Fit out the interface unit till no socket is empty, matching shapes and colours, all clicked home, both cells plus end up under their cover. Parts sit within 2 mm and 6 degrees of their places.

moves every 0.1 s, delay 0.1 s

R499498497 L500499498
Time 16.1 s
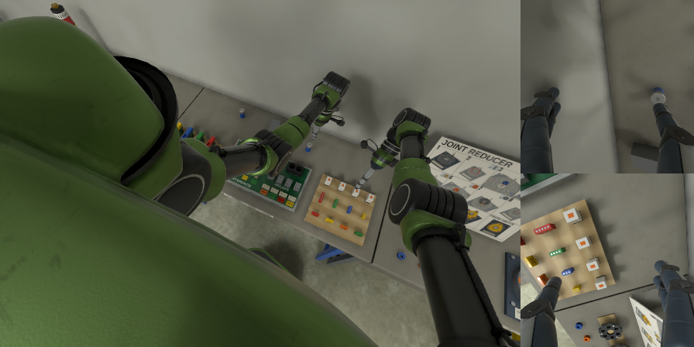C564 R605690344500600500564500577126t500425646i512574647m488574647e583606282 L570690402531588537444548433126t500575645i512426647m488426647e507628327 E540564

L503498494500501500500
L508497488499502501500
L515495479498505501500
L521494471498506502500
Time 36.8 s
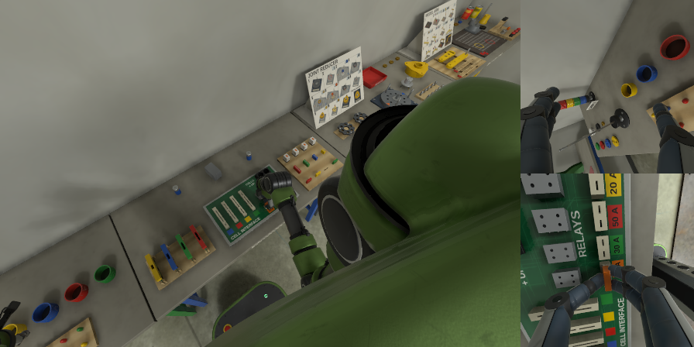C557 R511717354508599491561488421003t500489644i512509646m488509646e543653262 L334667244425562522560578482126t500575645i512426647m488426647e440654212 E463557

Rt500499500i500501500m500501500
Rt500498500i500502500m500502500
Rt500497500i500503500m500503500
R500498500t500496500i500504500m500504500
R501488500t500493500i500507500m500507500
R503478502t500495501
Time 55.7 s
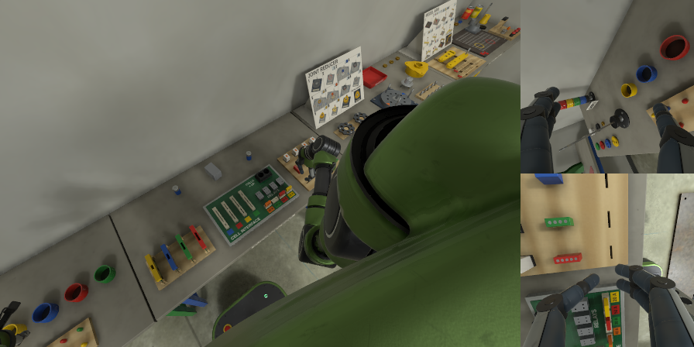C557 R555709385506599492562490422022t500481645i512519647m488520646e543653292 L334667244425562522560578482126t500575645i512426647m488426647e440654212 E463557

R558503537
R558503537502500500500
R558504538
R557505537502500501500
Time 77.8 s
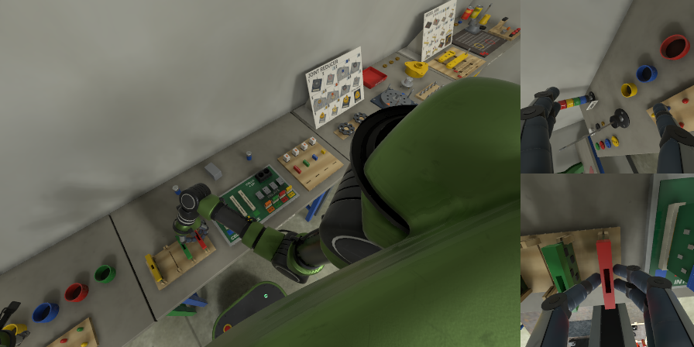C557 R443710315508600496579497561014t500484646i512516647m488515648e526653283 L334667244425562522560578482126t500575645i512426647m488426647e441654212 E463557

Rt500503499i500498499m500496498
Rt500510496i500495497m500491496
R501498499t500517493i500490496m500487495
R501488500t500520491i500486495m500484494
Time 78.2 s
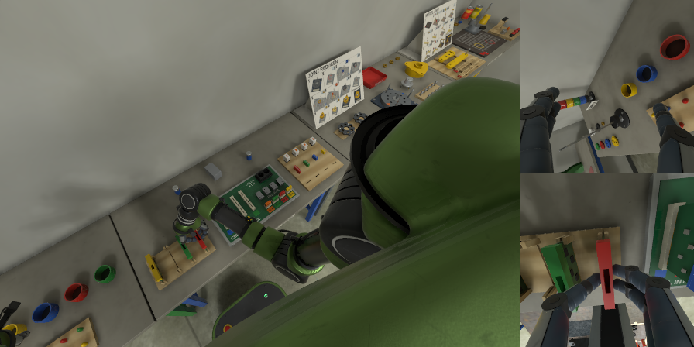C557 R443710315508600496579497561012t500485646i512514647m488514647e526653283 L334667244425562522560578482126t500575645i512426647m488426647e441654212 E463557

R501476500i500486494m500483493
R502460501t500518492
R504449503
R515447515
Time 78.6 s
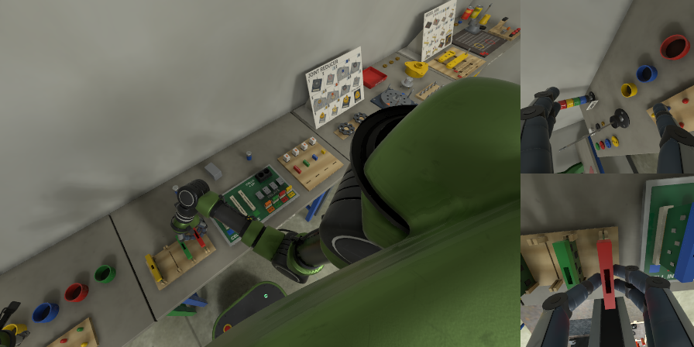C557 R443702315508600496579497561011t500486645i512514646m488514647e526653283 L334667244425562522560578482126t500575645i512426647m488426647e441654212 E463557

R527452528500500499500
R537460541501500498500
R542468547
R545477552502500497500
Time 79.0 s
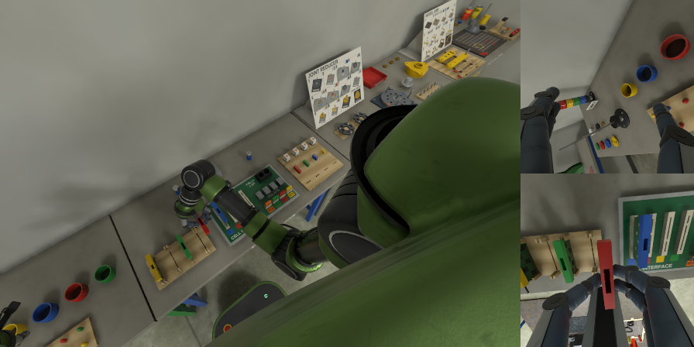C557 R451687324508600496579496561011t500486645i512514646m488513647e526653285 L334667244425562522560578482126t500575645i512426647m488426647e441654212 E463557

R546488552502500497500
R540509545
R532531535502500498500
R523544525
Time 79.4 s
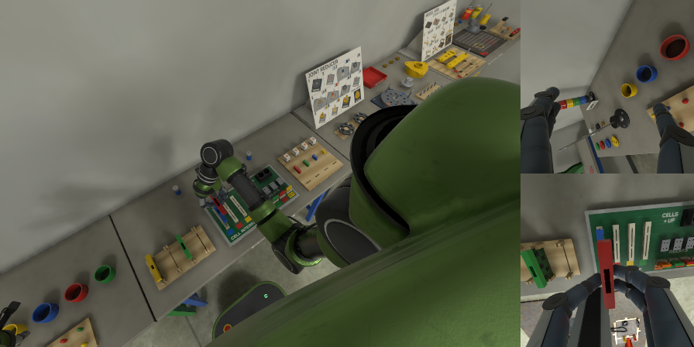C557 R464684340510599498579493561011t500486645i512514646m488513647e526652289 L334667244425562522560578482126t500575645i512426647m488426647e441654212 E463557

R516547517
R511539510
R506530505
R503518502
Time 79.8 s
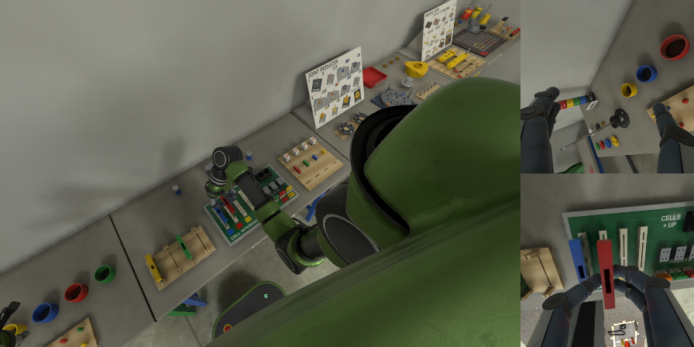C557 R469699345511599498579492561011t500486645i512514646m488513647e528653289 L334667244425562522560578482126t500575645i512426647m488426647e441654212 E463557

R501509500
hold
R501500499
hold
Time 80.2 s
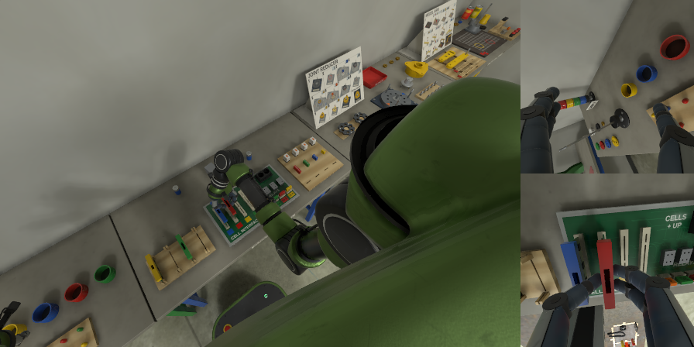C557 R469702346511599499579492561011t500486645i512514646m488513647e529653288 L334667244425562522560578482126t500575645i512426647m488426647e441654212 E463557

hold
R501501500498499501500
R501501500496499502500
R501501500496499502500
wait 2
